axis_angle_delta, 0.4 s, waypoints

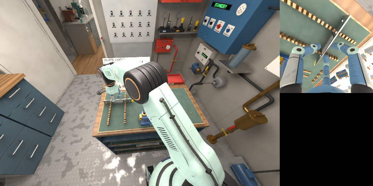R 513 361 106, 1 0 -100, 100 0 1, 36, tips 0 -26 147, 23 13 147, -23 13 147. Base. Head -5 49. Camera 46 204 680, 66 -5 -75, -8 -100 0

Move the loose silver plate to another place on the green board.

position: 1.3 -1.1 -1.4; rotation: 0.01 -0.01 1.00 0.5; gripper: 3.6; index: 0.0 0.0 0.0; middle: 0.0 0.0 0.0
base: 0.0 0.0 0.0
